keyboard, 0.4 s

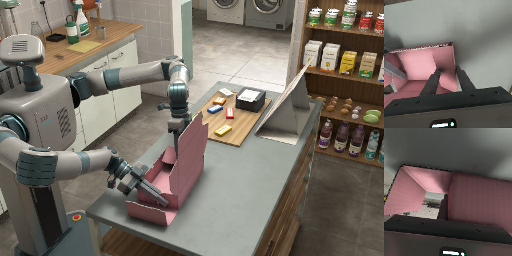R -108 963 1070, 80 50 -33, 38 0 93, 2. L -50 925 1291, 5 98 -20, 37 17 91, 50. Base. Camera 992, -1 52 85, 100 1 0

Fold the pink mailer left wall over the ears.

R> s1 x2 L> d23 f16 s8 k2 q2 l19 x1
